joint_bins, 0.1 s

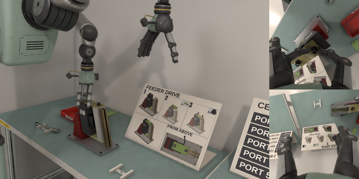R joints -12 127 23 124 -74 34 50, 405 -373 471, 0 0 -100, 0 100 0, 126, tips 0 -75 145, 23 74 147, 0 74 147, -23 74 147. L joints 92 6 -109 117 -72 -7 65, 342 -14 211, 0 0 -100, 71 70 0, 21, tips 0 21 128, 23 -95 136, 0 -18 130, -23 -93 136. Torso joints 854. Base. Camera -307 -938 598, 70 66 -28, 70 -71 6

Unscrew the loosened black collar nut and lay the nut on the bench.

127 127 128 128 128 127 128 255 128 128 128 128 128 128 128 128 128 128 128 128 134 125 121 128 137 130 114 44 128 128 128 128 127 127 128 128 128 128 127 127 130 128 128 128
